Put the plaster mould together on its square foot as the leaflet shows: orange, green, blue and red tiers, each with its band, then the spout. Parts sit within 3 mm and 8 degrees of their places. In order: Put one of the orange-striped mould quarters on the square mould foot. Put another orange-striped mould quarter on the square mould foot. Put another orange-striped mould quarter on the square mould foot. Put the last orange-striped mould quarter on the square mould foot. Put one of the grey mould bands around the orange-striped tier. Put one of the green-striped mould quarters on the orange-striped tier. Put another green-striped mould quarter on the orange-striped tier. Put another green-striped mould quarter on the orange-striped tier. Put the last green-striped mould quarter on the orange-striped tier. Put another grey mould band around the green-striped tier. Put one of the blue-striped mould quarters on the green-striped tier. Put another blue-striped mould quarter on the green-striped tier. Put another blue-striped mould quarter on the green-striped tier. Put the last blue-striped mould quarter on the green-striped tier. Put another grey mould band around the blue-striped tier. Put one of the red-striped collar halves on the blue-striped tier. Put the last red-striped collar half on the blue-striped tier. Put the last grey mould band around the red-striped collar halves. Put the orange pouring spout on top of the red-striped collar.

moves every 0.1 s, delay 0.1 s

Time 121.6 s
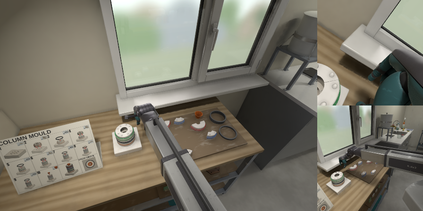C543 R474677411486599507478490597024t515517622i515577623m506536587r492532578l482532570e501629358

R554504503499505498500
R555505503499505498500
R555506503499505497500
R555507503499504497500
R555507503499504498500
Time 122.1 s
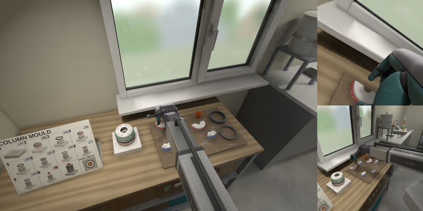C543 R504679412491599506487492599024t515517622i515577623m506536587r492532578l482532570e523630357

R555508503499505498500
R555509503499505497500
R554509503499504498500
R554509503499504498500
R555509503499504498500
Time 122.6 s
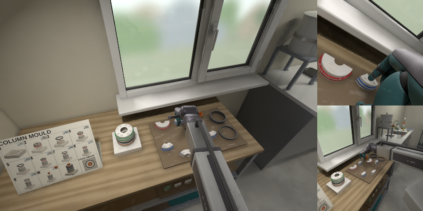C543 R535684414494600505495495600024t515517622i515577623m506536587r492532578l482532570e545633358

R555510503498504498500
R554511503498505497500
R554511503499505497500
R554511503499504498500
R554511503499504498500
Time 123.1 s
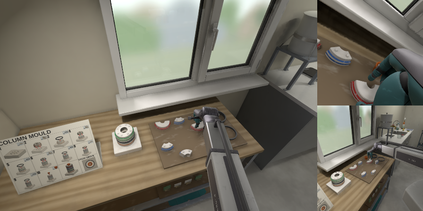C543 R565690415498600503503497600024t515517622i515577623m506536587r492532578l482532570e566637361

R554512503499505498500
R554512503499505498500
R553513503498505497500
R553513503498506497500
R553513503498506497500
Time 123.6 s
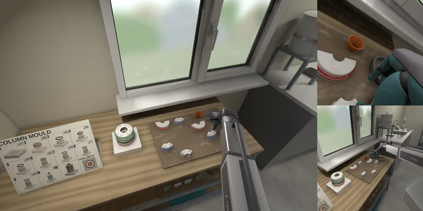C543 R595697417501600500512500599024t515517622i515577623m506536587r492532578l482532570e588643364

R551513503498507497500
R543511503498507497500
R532508502499505498500
R517505501499503499500
R506502500
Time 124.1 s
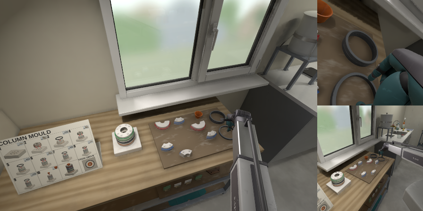C543 R620703418505600496523502597024t515517622i515577623m506536587r492532578l482532570e605648368

R501500500500500499500
R500499500
hold
hold
Rt500499500i500503499
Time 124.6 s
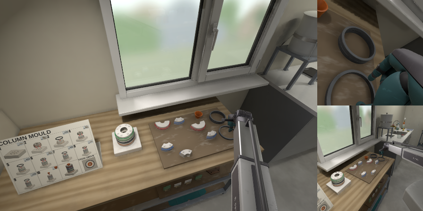C543 R621703418506600496524503597024t515517622i515577623m506536587r492532578l482532570e606648369

Rt499488502i501513498m499507508r499502504l500501502
Rt498470500i501538489m498534526r497517524l498506513
Rt499457491i503544482m498568525r494554536l492535531
Rt499460483i503535481m499581508r495589519l487572521
Rt500474484i504516488m500561492r499581497l486580495
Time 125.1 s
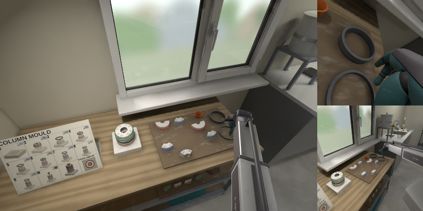C543 R621703418506600496524503597093t514475616i518622607m504599615r486582615l474566602e606648369

Rt501488489i504509492m500531489l491557477
Rm500512493r502518489l500522483
Rt501499498i501503497l502508490
R501505500t500502501i500494505m500497504r500497503l504497504
R501515500t500506503i500494505m500494505r500493507
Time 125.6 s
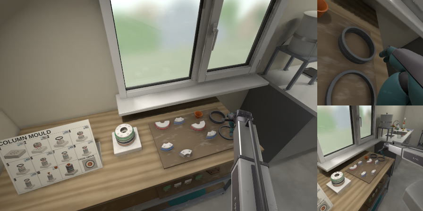C543 R621704418506600496524503597093t515463605i521629600m504631604r488631600l468622580e606649369

R501522500t500507505i500495505r500495505l502496505
R500525500t500505503i500495504m500495504r500495504l501498503
R500522499t500504505i500495504m500496504r500496503
R500517499t500502503i500499501m500501500
R501511500t500504502i500498501m500500499
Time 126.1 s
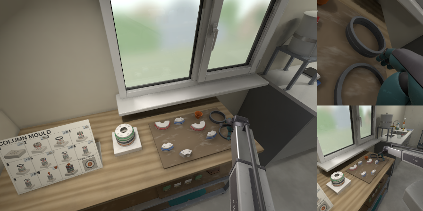C543 R621716418506600496524503597093t515471612i521621608m504623611r488622608l470617586e606659369

Rt500501501m500498501
Rt500503501i500498501
Rt500499500i500501500m500501500l501499501
Rt500502502i500497503m500498502r500496503l501496504
Rt500507503i500494505m500495504r500493506l501493507
Rt500510505i500490507m500491507r500490507l501495504
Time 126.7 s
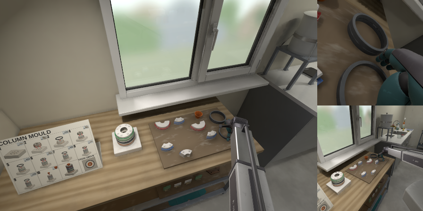C543 R621717418506600496524503597093t515474614i521620609m504623611r488621609l471615588e606660369

Rt500510504i500494504m500490507r500495503l500495504
Rt500506503i500494503m500495503r500495503l500496503
Rt500498500i500498501m500500499r500497502l500496503
Rt500494498i500495502m500499500r500495503l500496503
Rt501500500i500494502m500498500
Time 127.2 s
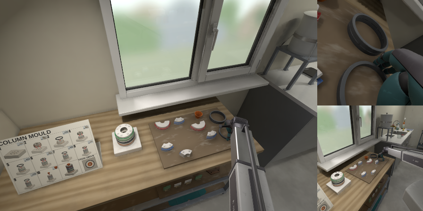C543 R621717418506600496524503597093t515482618i521612614m504614618r488611616l472607595e606660369

R501498500t500505502i500494502m500497501
R501495500
R500486500t500510503i500492504m500494503r500497501l500497502
R500477500t500511502r500495501l500496502
R501474500t500512503i500490505m500494504r500494501l500495503
